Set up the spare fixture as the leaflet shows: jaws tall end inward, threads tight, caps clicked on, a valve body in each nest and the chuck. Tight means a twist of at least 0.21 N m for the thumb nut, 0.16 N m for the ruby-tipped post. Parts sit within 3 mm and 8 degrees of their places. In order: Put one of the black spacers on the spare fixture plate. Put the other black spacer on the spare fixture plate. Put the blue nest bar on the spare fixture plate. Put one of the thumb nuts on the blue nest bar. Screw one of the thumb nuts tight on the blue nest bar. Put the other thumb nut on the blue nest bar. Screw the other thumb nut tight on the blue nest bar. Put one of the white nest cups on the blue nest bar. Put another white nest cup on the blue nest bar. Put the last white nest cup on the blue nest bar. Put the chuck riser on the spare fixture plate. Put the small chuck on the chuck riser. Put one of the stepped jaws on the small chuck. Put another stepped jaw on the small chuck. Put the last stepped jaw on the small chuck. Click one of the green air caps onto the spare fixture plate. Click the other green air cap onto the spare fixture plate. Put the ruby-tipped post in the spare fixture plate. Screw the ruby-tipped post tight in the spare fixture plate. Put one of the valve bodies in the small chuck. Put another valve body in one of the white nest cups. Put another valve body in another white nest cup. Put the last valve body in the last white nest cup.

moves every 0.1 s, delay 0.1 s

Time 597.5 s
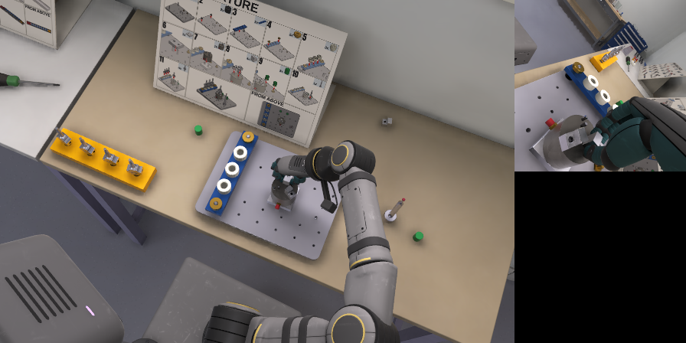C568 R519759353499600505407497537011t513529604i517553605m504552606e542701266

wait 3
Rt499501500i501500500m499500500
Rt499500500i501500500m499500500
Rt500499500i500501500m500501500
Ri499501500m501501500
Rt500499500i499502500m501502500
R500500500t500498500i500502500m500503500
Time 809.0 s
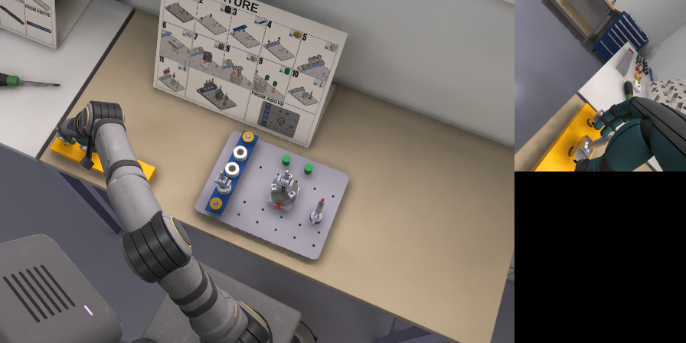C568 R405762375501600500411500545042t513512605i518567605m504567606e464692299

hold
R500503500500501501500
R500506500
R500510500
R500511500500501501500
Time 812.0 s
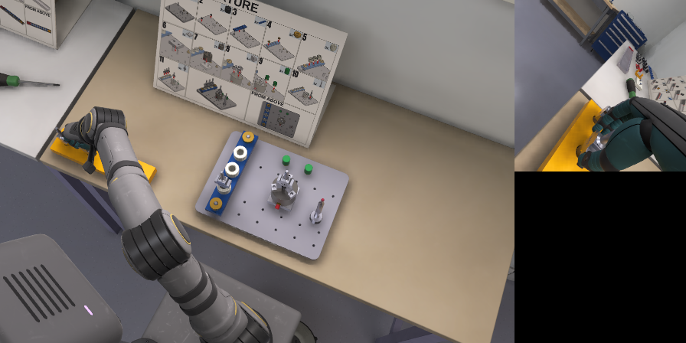C568 R405767375499600500411499546029t514519606i518561606m504561605e464693300

R506472500
R515471499
R525472497500499500500
R537477496
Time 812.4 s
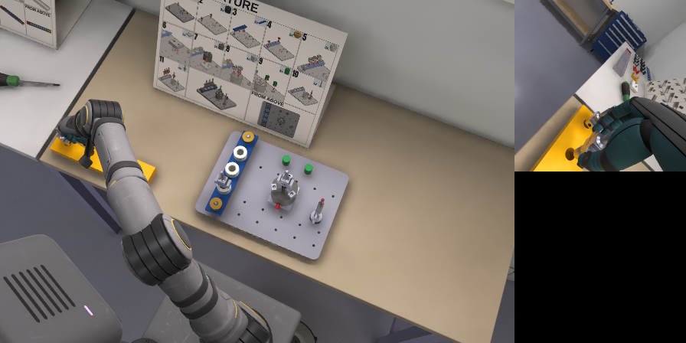C568 R407758375500600500411500546029t514519606i518561606m504561605e467690297

R545481495500498500500
R552485495
R557487495499497500500
R560490495499497500500
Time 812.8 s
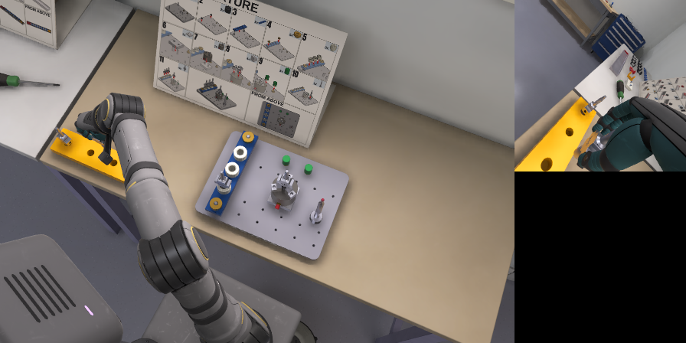C568 R419752373500600501411499545029t514519606i518561606m504561605e473686294

R562492495499497500500
R563493495500497500500
R563494495500497500500
R563495495500497500500
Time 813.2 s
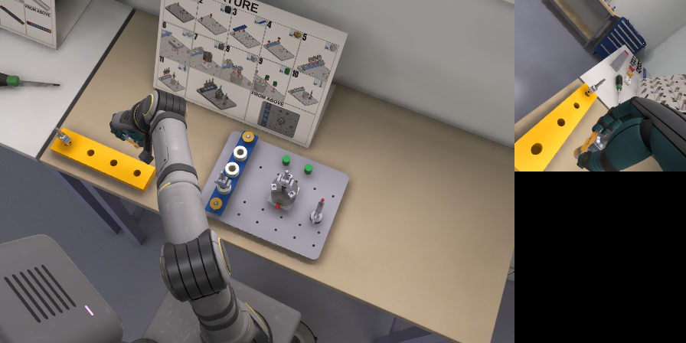C568 R438749372499600500409499542029t514519606i518561606m504561605e481683290

R562496495499497500500
R562497495
R562497494499498500500
R559497491500498500500
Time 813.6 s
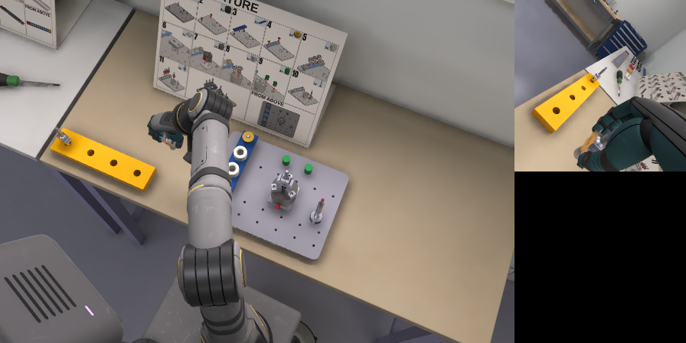C568 R461748370499600500408499539029t514519606i518561606m504561605e488681287

R555497488
R549498484
R544499483
R538500483
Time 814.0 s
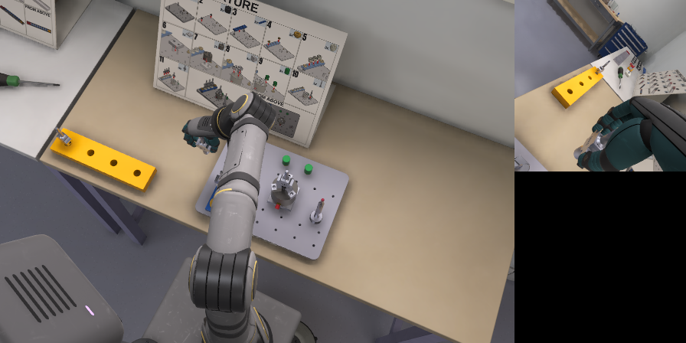C568 R478747366499600501407499537029t514519606i518561606m504561605e492680284

R533502485
R523507489
R514513494
R507515498
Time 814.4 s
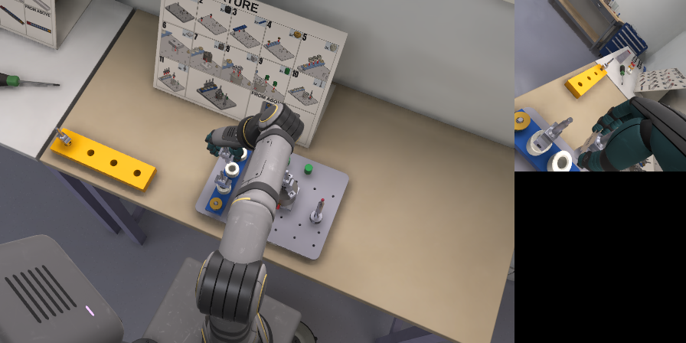C568 R488748361499600501407499537029t514519606i518561606m504561605e494680282

R503513499
R502508500
hold
hold
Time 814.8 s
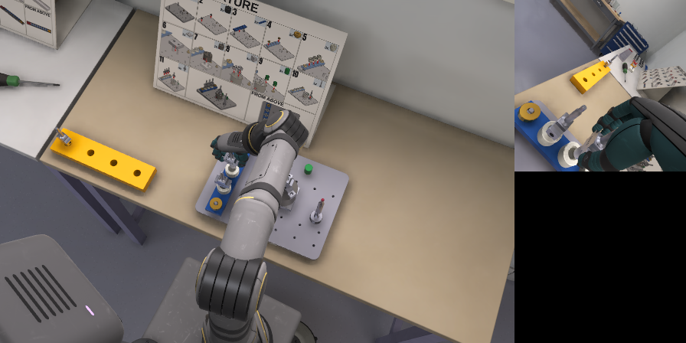C568 R489752361499600500407499537029t514519606i518561606m504561605e493680283

hold
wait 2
R500500500498499501500
R499501500496499502500
R499501500495499502500
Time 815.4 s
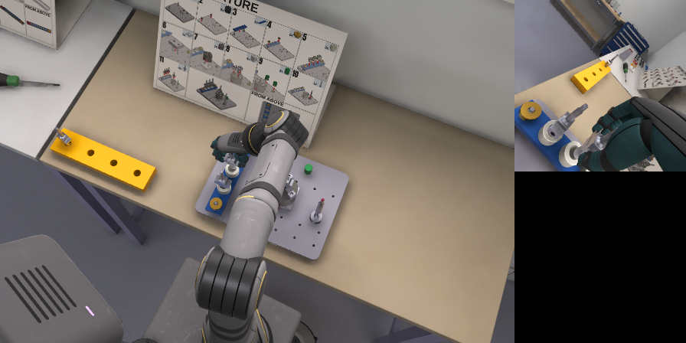C568 R489753361498600499407499537029t514519606i518561606m504561605e493680285

R500502501497500502500e494501508
R500503500
R500503500
R500504499
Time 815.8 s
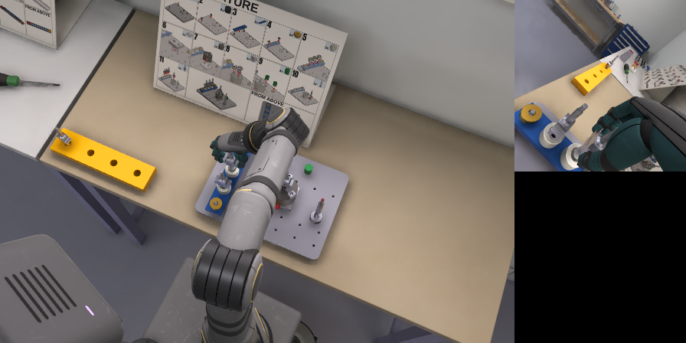C568 R488754361497600496407498536029t514519606i518561606m504561605e492681287

R501505500
R501506500
R501507500
R501507500
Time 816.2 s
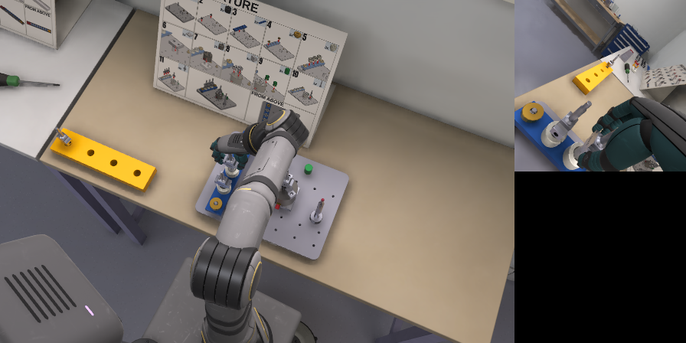C568 R488755361497600496407498537029t514519606i518561606m504561605e491681287

R501507500
R501506500
R500505500
hold
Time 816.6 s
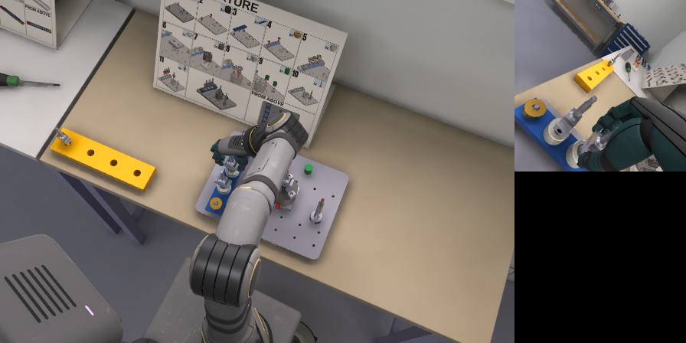C568 R488758361497600496407498537029t514519606i518561606m504561605e491681288

hold
R501500500
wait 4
R501501500
hold
hold
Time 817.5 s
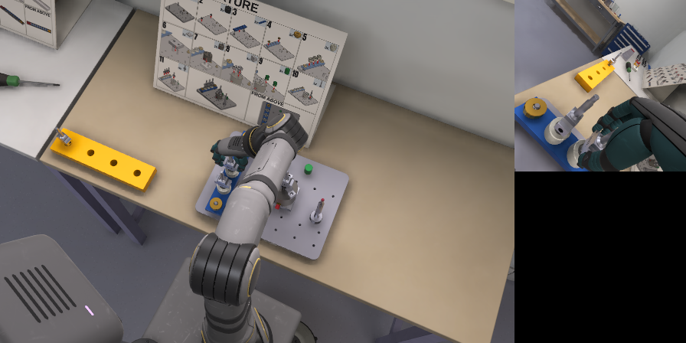C568 R488758361497600496407498537029t514519606i518561606m504561605e491681289

hold
Rt499502499i500500499m499500500
Rt500499500i500499500m500499500
Ri500501500m500501500
Rt500499500i500501500m501501500
Rt500499500i500502500m500503500
Rt500498500i500503500m500503500
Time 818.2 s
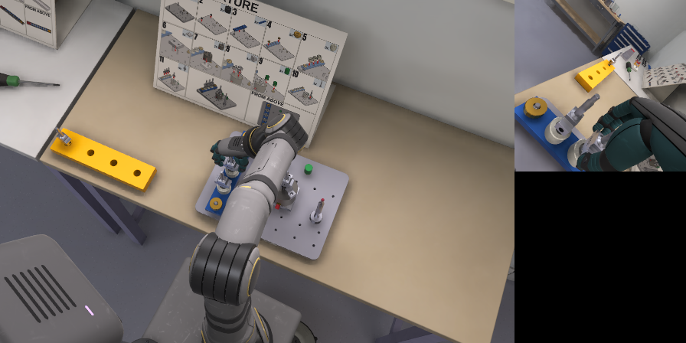C568 R488759361497600496407498537034t513516606i518563606m505563605e491681289

Rt500491499i500507500m500508500
Rt500494499i500505500m499506500
Rt499497499i500502500m499503500
Ri500499499m499499500
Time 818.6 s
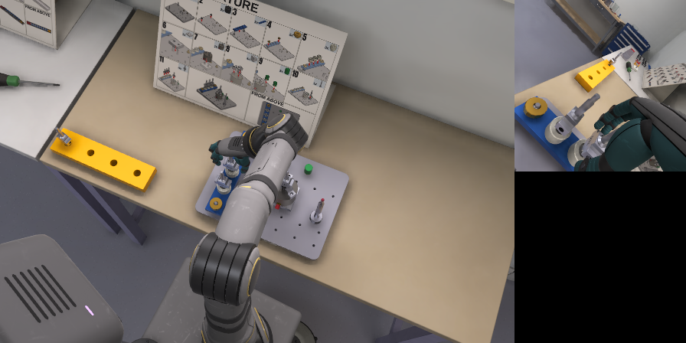C568 R488759361497600496407498537045t513510605i518568606m504569605e491681289

Rm500497500
Rt500501500i500499500m500498500
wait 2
R501495500
R501490500
R501483500
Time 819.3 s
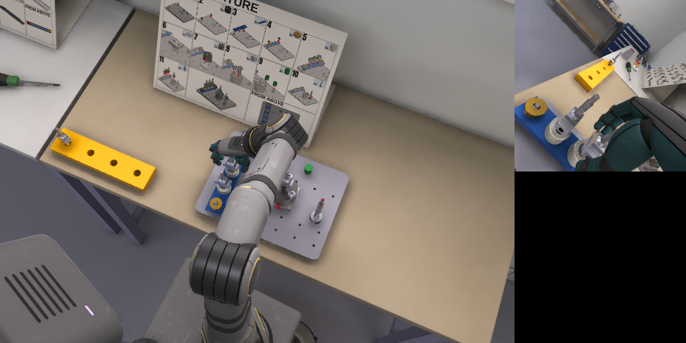C568 R488758361497600496407498537042t513512605i518567606m504567605e491681289

R501477500501500499500
R501470500
R500464500502500498500
R493459501
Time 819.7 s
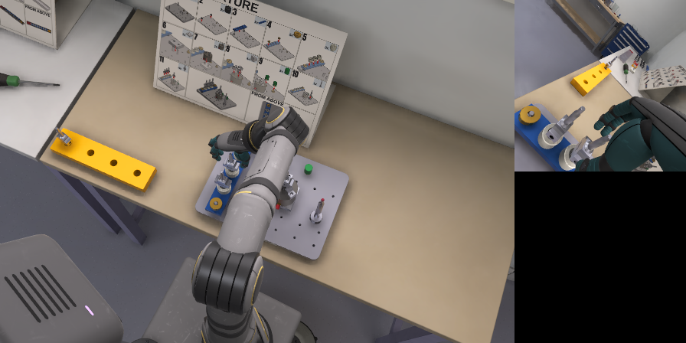C568 R489750361498600497407499537042t513512605i518567606m504567605e492680286

R483460502502501499500
R468471506501502499500
R455484509501504499500
R446496512501504500500
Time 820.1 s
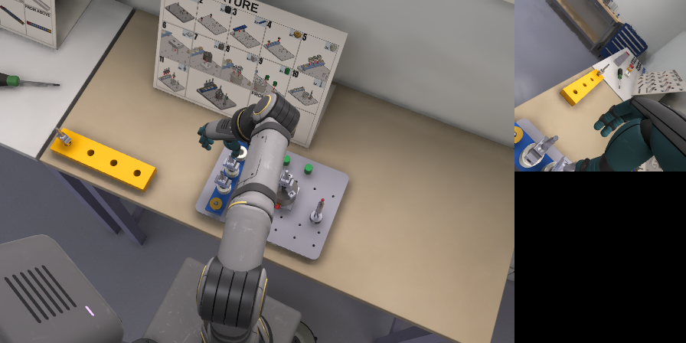C568 R480738362500600499408500538042t513512605i518567606m504567605e494679280

R442502513501504500500
R442504513501504501500
R441505513500504500500
R442505512500505501500
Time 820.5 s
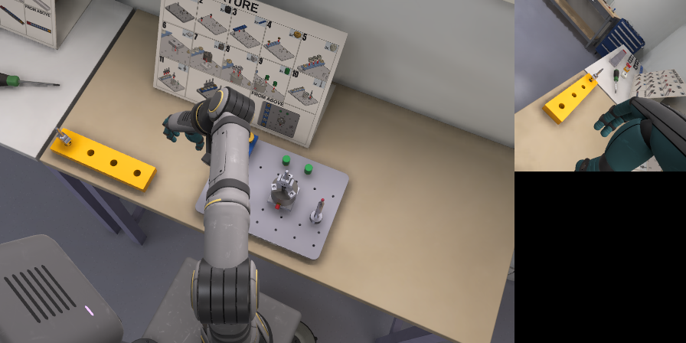C568 R464739366500600499409500542042t513512605i518567606m503567605e492679281

R442505512500504500500
R442505512501504500500
R442505512501504500500
R442505512501505501500
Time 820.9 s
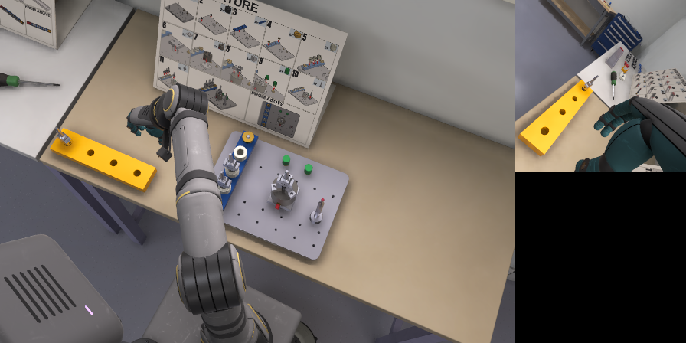C568 R445741370500600499411501546042t513512605i518567606m503567605e486680285

R441504512501505501500e473510515
R441504512501504501500
R441503512501504500500
R442503512501504500500
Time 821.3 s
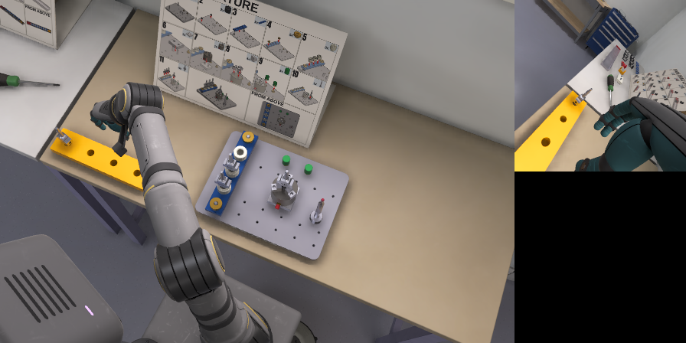C568 R425743374500600499414500551042t513512605i518567606m503567605e478683291

R442504511501504500500
R442505511501504501500
R443507511501504501500
R448513511501504501500
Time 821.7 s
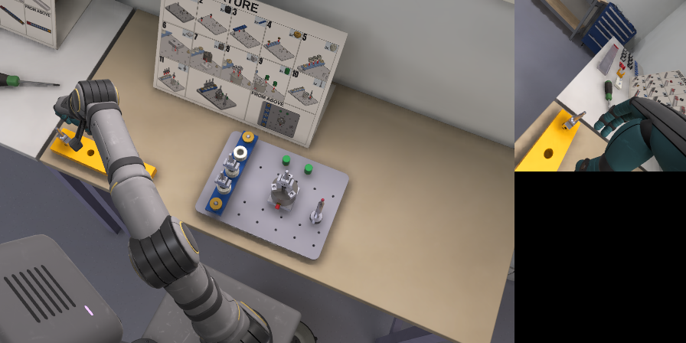C568 R406744378501600500416501555042t513512605i518567606m503567605e468689297

R456521510500504500500
R470530507
R483535504
R494534502
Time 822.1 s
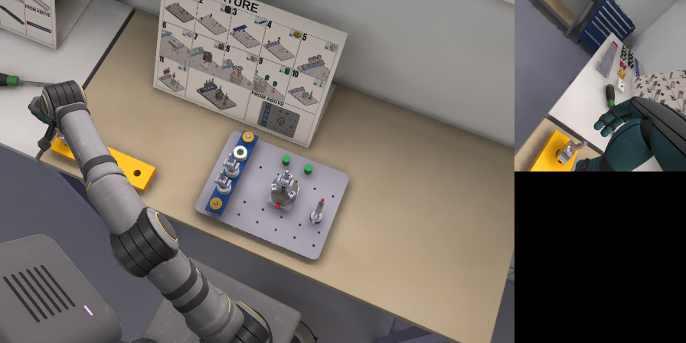C568 R392751381501600499418501558042t513512605i518567606m503567605e458698302

R500530501501500501500
R501524501e495503500
R501517500
R501510500
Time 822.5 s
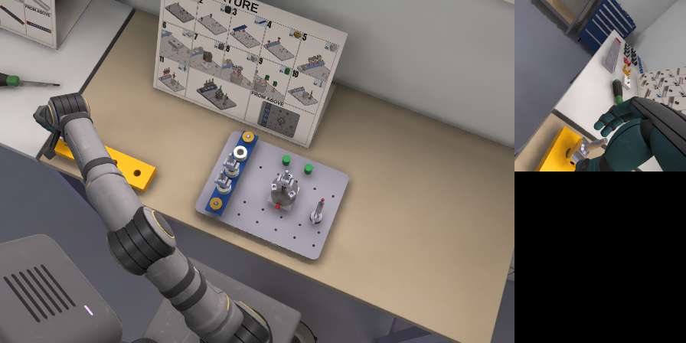C568 R391762381500600500418500558042t513512605i518567606m503567605e456701303

hold
hold
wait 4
R501498500
hold
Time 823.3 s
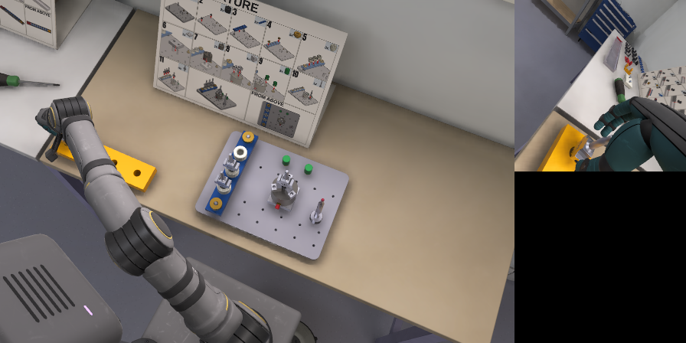C568 R391763381500600500418500558042t513512605i518567606m503567605e456701303

hold
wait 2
R501503501500501500500
R501507501
R501510501
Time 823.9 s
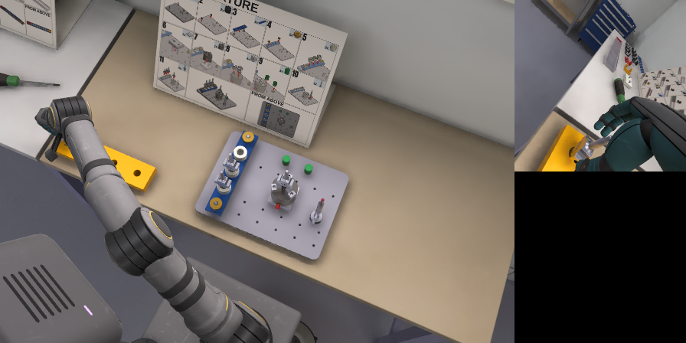C568 R391763381500600500419500558042t513512605i518567606m503567605e456701303

R501511501500501501500
R501510501
R501509501
R501507500
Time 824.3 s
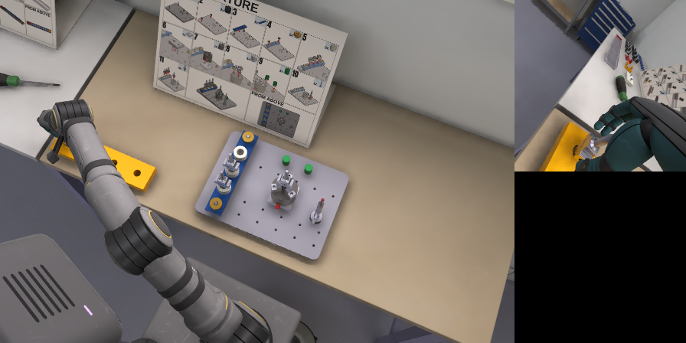C568 R391767382500600500419500559042t513512605i518567606m503567605e455702304

R501505500
hold
hold
hold
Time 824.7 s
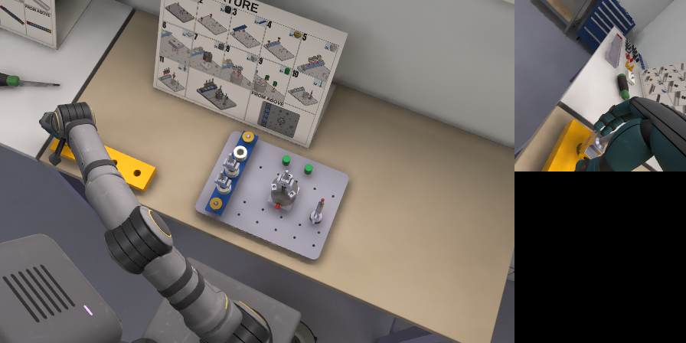C568 R391768382500600500419500559042t513512605i518567606m503567605e455702304

Rt501509500i500494500m500494500
Rt501511500
hold
Rt501506499
